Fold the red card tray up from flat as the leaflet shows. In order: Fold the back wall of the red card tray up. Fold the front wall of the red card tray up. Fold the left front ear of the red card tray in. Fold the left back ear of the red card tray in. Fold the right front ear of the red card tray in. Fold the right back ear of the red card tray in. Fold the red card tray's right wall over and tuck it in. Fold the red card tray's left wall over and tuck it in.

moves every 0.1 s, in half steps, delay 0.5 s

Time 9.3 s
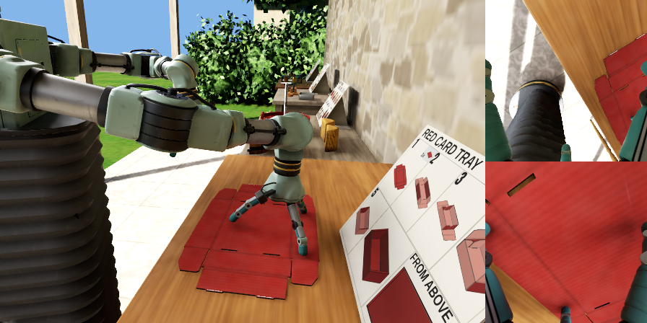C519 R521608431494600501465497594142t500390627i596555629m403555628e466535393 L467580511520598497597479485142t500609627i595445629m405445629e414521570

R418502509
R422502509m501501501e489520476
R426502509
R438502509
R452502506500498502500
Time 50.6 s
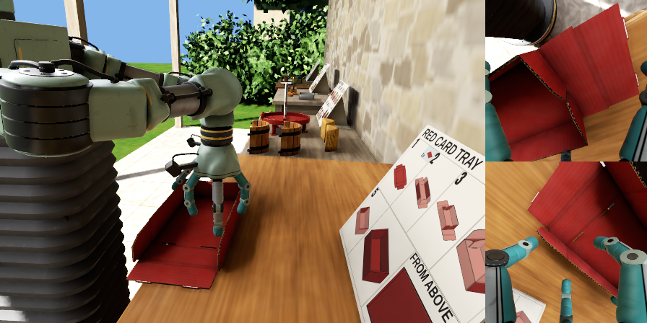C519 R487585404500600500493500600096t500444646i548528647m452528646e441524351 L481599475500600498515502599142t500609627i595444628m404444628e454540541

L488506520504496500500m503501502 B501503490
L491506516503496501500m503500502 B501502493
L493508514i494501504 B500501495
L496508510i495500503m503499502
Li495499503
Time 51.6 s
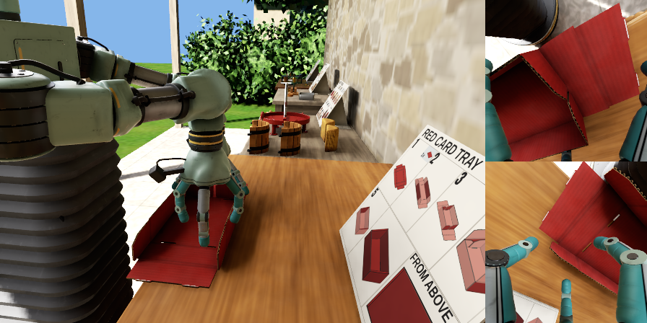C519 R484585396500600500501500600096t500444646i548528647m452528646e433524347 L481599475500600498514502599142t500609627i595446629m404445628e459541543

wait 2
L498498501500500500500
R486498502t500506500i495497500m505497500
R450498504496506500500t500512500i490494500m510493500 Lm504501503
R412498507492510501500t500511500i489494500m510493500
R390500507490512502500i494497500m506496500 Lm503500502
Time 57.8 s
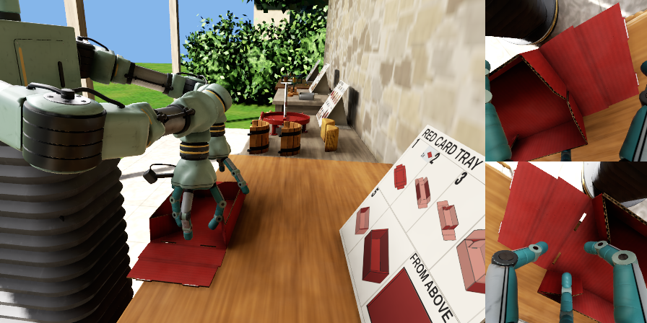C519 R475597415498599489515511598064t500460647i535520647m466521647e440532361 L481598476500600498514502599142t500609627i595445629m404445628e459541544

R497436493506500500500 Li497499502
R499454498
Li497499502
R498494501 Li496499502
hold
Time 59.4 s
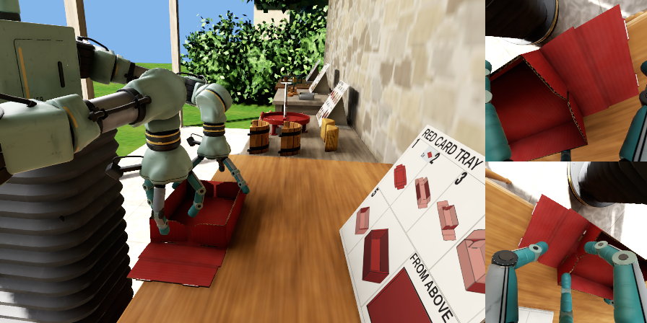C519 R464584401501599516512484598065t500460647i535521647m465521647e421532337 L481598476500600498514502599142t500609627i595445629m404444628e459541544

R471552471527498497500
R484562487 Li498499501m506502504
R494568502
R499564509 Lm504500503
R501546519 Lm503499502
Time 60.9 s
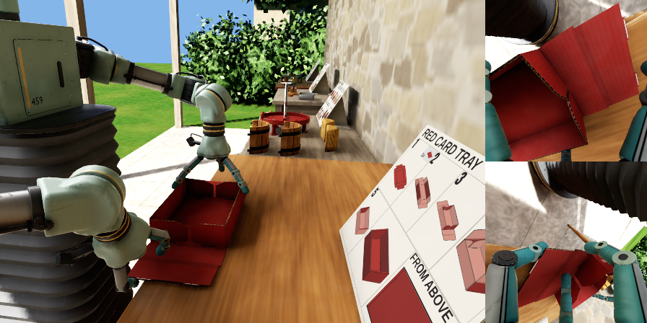C519 R450603394504581559506441581065t500459647i535521647m465520647e388546323 L481598476500600498514502599142t500609627i595445629m404445628e459541544

R516436554t500502500
R517446562t500503500
R518456568 Lm505500503
R521466576t500504500
R519476572 Li498500501m505500503
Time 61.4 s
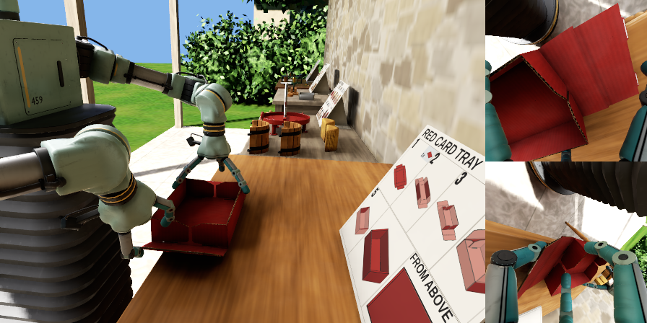C519 R453588398504581559506441581066t500458647i535521647m465520647e393541323 L481598476500600498514502599142t500609627i595445629m404445628e459541544

R513486551
R504494524t500502499
R499498507 Li498500501m504499502
hold
Lm503498502
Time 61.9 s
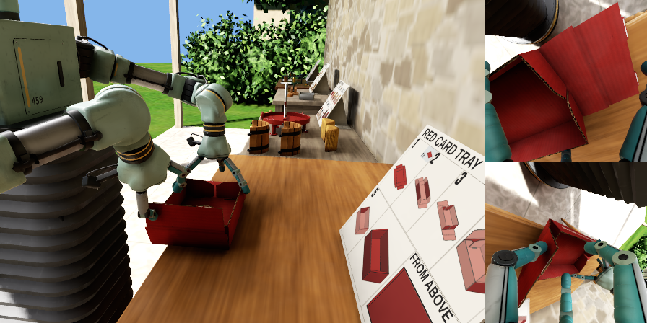C519 R457577412504581559506441581066t500459647i535521647m465520647e406541329 L481598475500600498513502599142t500609627i595444628m405445629e459541544

R498498496 Li499500501
R498498464t500501500
R495500426500498500500
R494502398502498499500
R496504391 Lm505501503
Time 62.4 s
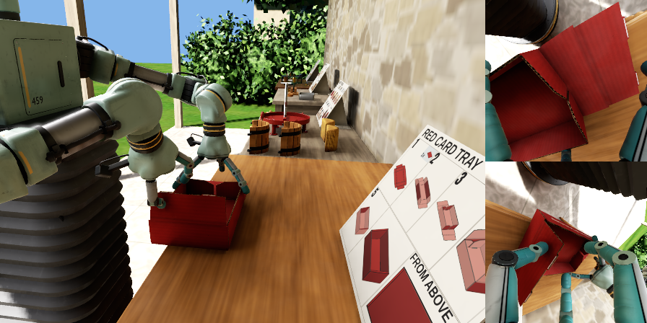C519 R459575419504581559506441581065t500460646i535521647m465520647e411542333 L481598475500600498514502599142t500609627i595445629m405446629e459541544

R499514390508504499500
R502524391513508499500t500499500
R502538395514512498500 Li497501503m503501503
R503546410512512497500 Li496501503m502501502
R502560443508508499500
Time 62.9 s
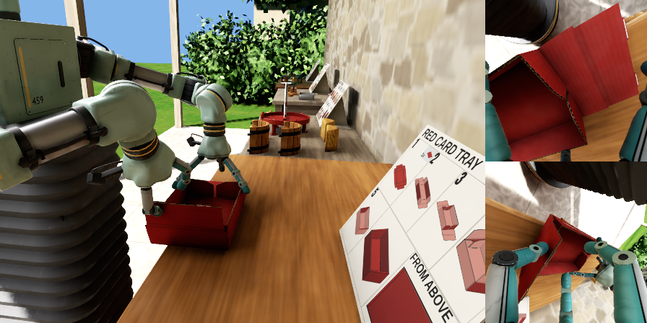C519 R459576408504581559505441580065t500460646i535521647m465520647e404539328 L481598476500600498513502599142t500609627i596444628m404443628e459541544

R504564479
R507552512 Li496501503
R513530531502500499500
R520502544506502500500 Li497500502
R527480549508502499500 Lm503500502
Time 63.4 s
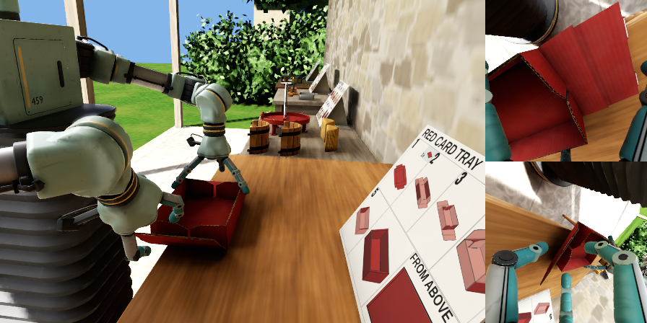C519 R460582383508575566509434574065t500460646i535521647m465520647e389538320 L481598475500600498514502599142t500609627i597445627m405444629e459541544

R534466555
R535462563504500498500
R529468570
R519478577
R513488577
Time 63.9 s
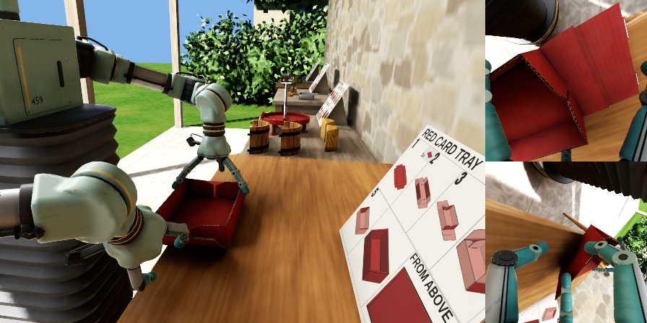C519 R462593384509572568510431572065t500460646i535520647m465520647e390543323 L481598475500600498514502599142t500609627i595445629m404445629e459541544

R508496577498500501500
R507506569494500500500 Li497499502
R506512560489500500500
R505516548479500502500
R503518538469498504500
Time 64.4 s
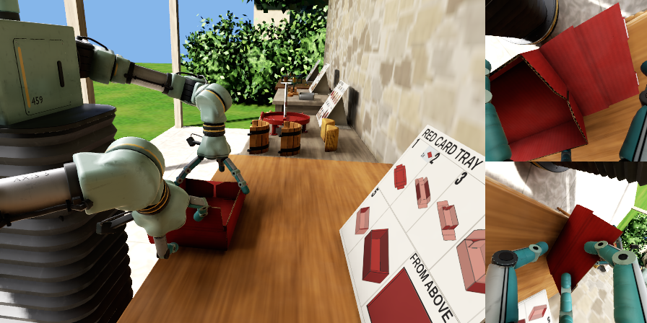C519 R469586398510570571510429569065t500460646i535520647m465520647e399546327 L481598475500600498514502599142t500609627i595445629m404445629e459541544

R502516530462498507500m500503500 Lm503499502
R500516522457500507500m500504501
R501516517456500508500
R499520513456500508500m499502501
R500522511456500508500
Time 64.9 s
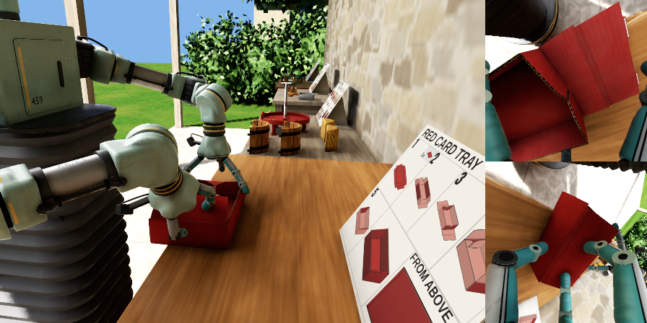C519 R471588413510575566511433574064t500460646i535519646m465518646e408548333 L481598476500600498514502599142t500609627i596445628m405445629e459541544

R499524507455500506500m499499500 Li496501503
R498526505455500506500i501499501
R499528503455500506500
R497532499455500506500i501498501m500498500 Li496501503m504501503
R498532496457500505500
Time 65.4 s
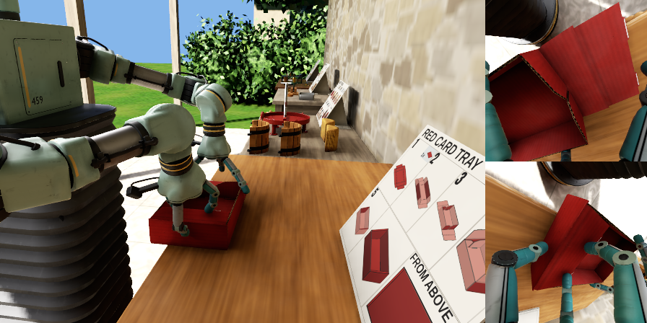C519 R472592417505592540513460591065t500460646i534521646m465522647e422542341 L481598476500600498514502599142t500609627i596444628m404444628e459541544

R498522494471500503500
R498508496486500502500i500497500
R498500496
Li497501503
Rm501498500
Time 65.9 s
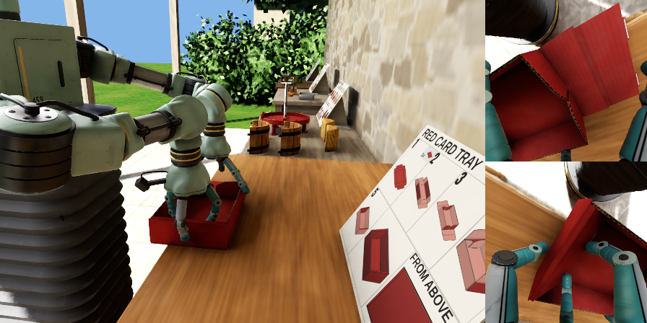C519 R472598417500600507514493599066t500460646i535522647m464522647e435535354 L481598476500600498514502599142t500609627i595445629m404444628e459541544

Rt500503500i497496499m503497500
R497498497t500511500i489493499m510494500
R498498494t500512500m511494499
R497498493t500512500i489494500m511493500 Li495501504
R498498494502500499500t500512500i489493500m511493500
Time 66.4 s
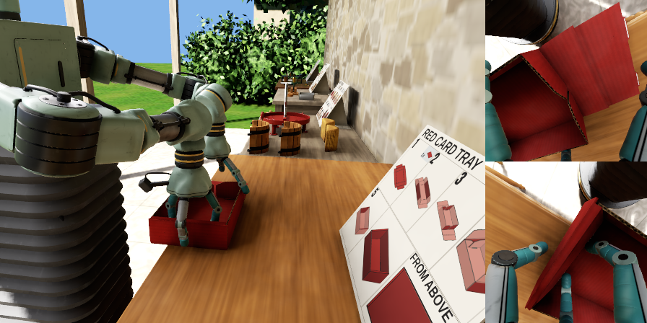C519 R472601417499600493514507599066t500460646i536521647m464521647e439533359 L481598476500600498514502599142t500609627i596445628m405445629e459541544

R498498494t500512500i489493500m511493500
R498500494t500509500i488492499m512492499 Li495501504
R498500494t500498499i488492499m512492499
R496500495t500510495i488492493m512492493 Li494501504m502500502
R496500495t500522488i478486483m523486482
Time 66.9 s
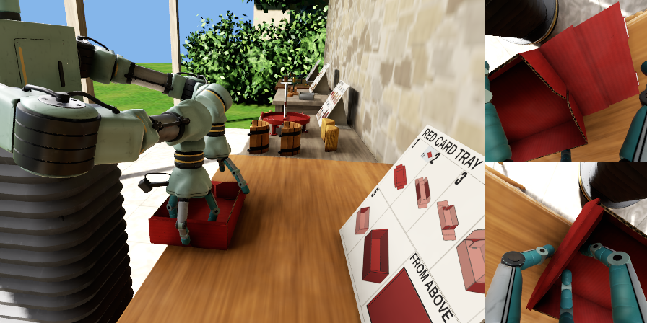C519 R472601416499600493514507599044t500472646i527516647m474516647e439533359 L481598476500600498514502599142t500609627i597444628m405445629e459541544

R497498493502500499500t500531482i471482472m530482471 Lm503500502
R498496496i477486480m523486479
R498496496t500526484i478485480m522485480 Li497500502
Lm504500503
Li498500502m504500503
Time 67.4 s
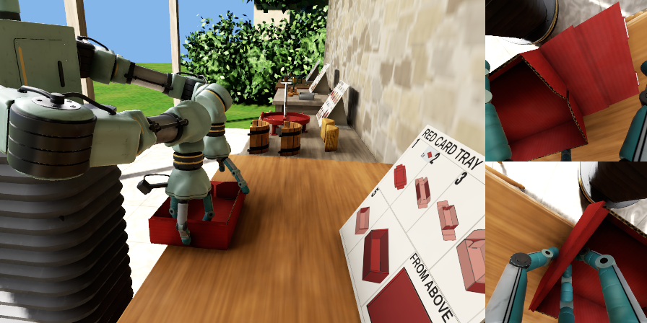C519 R472601415499600494514506599017t500479646i512508647m488508647e438533357 L481598476500600498514502599142t500609627i596445628m404445628e459541544

hold
Li497500502m505501504
R497496499
hold
hold
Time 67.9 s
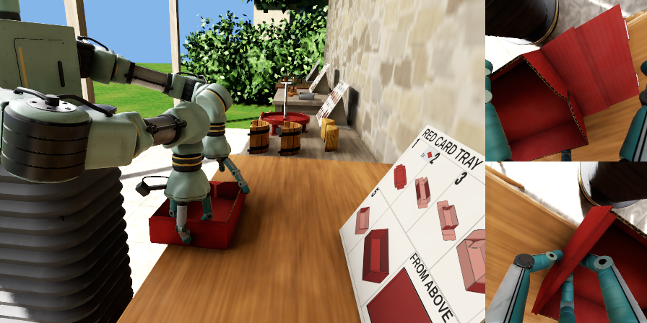C519 R472601414499600495514505599004t500486644i506506641m495506641e437534356 L481598476500600498514502599142t500609627i596445628m404444628e459541544

R499496498
R498494496 Li497500502
hold
Lm505502504
R497498499
Li498500502
Lm505501504
L496494502
L496480502
L496466502i496501503m504501503
L498458501i496501503
L498456501i499501501m499500500
L497456499i502500498m497499497
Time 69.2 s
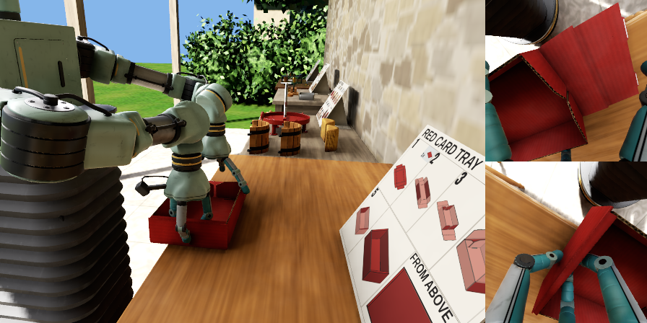C519 R471601413499600495514505599004t500487644i506506641m495506641e437533356 L481598475500600498514502599142t500609627i597444627m405445629e459540544

L496462500i503500498m496499498
Lm498500498
L498490501m499500499
hold
hold
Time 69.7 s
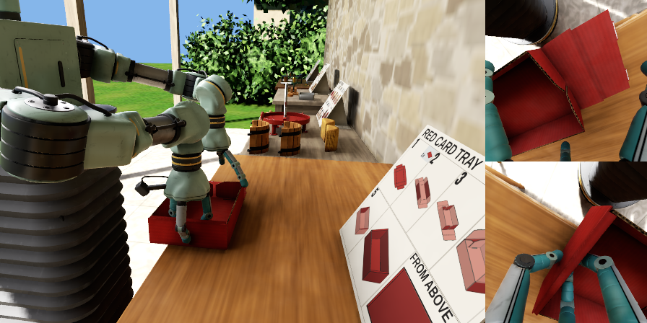C519 R471601413499600495514505599004t500487644i506506641m495506641e437533356 L481592476500600498514502599142t500609627i593445631m408445631e460536544

hold
R497498499498500494500e502494499 L507494475t500492506i492504505m504503501
R496500500497500488500 L519490451501500497500t500488510i488506508m508505504
R496500500498500484500 L525486431t500488510i489506508
R496500500498500484500 L526484428t500489509i490506508m506503504
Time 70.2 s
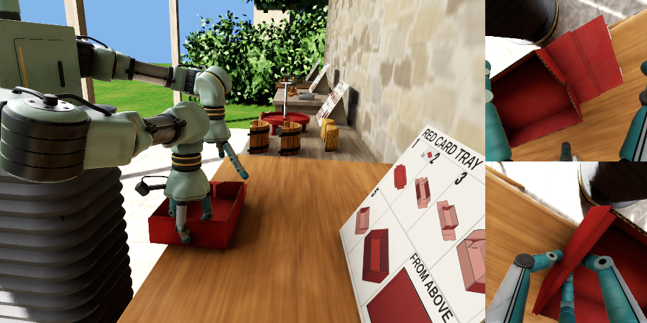C519 R471601413499600495514505599004t500487644i506506641m495506641e437533356 L481587476500600498514502599142t500609627i596445629m407446632e461533544

R496500500498500484500 L525484429501500497500t500489508i489507509m510506508
R496502502498498484500 L526484433t500488507i489507508m511506508
R494502502498498484500 L526486433503500497500t500489505i489507506m512507507
R494502502498498486500 L526486433t500491503i489506503m512507504
R496500502498500490500 L525486431500500496500t500494501i491505501m510506502
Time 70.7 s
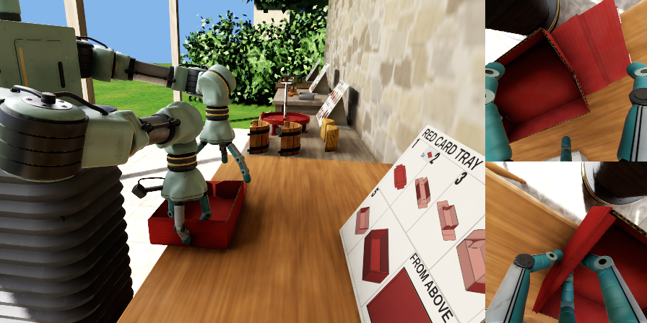C519 R471601413506600494514505599004t500486644i506506641m495506641e436533355 L485586467501600499514501599142t500597637i584451637m416451637e464533537

Ri478484480 L526486433500500496500t500496501i489506501m510506501
R498500501 L526486433t500496500i489506500m510506500
L526486433501500497500t500494500i489506500m510506500
L523486432501500497500t500490500i490506500m510506500
L521488435t500490500i490506500m510506500
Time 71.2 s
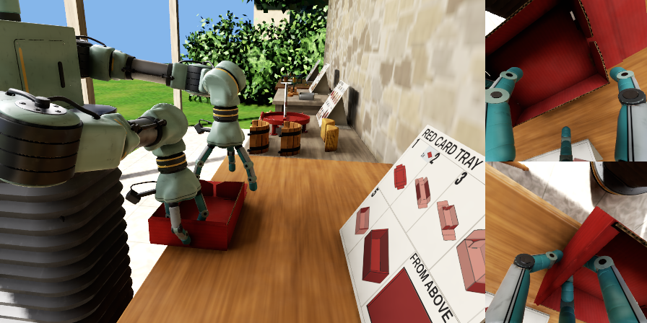C519 R471602413518598493514505599004t500487644i506506641m495506641e435534353 L491583451502600501514499599141t500580647i568461646m432461646e467529519

L513494438501500497500t500491500i489506500m510506500
L507500443t500492500i490506500m510506500
L498506449t500492500i490506500m510506500
L494508455499500498500t500491500i495503500m510506500
L489510459t500490500i496502500m504502500
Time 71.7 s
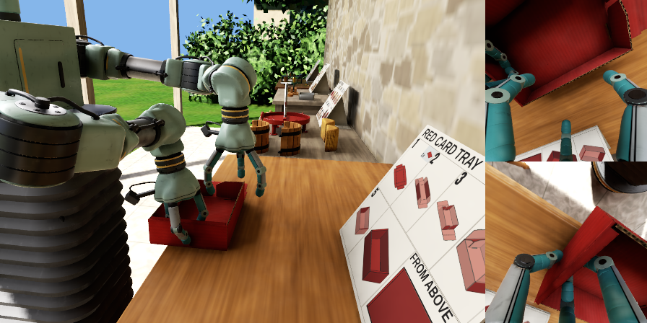C519 R471602413519598493514505599004t500487644i506506641m495506641e435534353 L498581435504600502514498599110t500569647i552470647m447470647e468525501

L488512462t500490500i496502500m504502500
L488512462t500490500
L489512463t500498499i496502499m505503499
L492506475t500488497i483510495m518510495
Lt500497500i497502500m503501500
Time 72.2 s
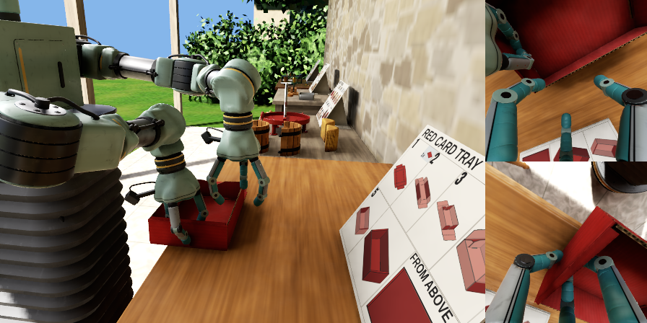C519 R471602413519598493514505599004t500487644i506506641m495506641e435534353 L499582422505600502514497599080t500555647i539478647m462478647e464524485

Lt500486498i488507497m511506497
Lt500501501i509495502m491495502
hold
hold
hold
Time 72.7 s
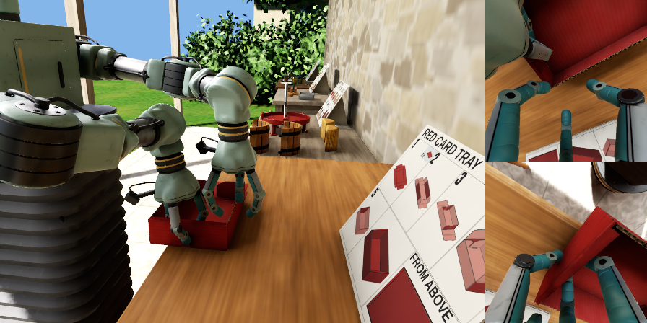C519 R471602413519598493514505599004t500487644i506506641m495506641e435534353 L497585414505600502514497599053t500541645i528484644m473485645e461525475

L497496503
L496496506
hold
hold
hold
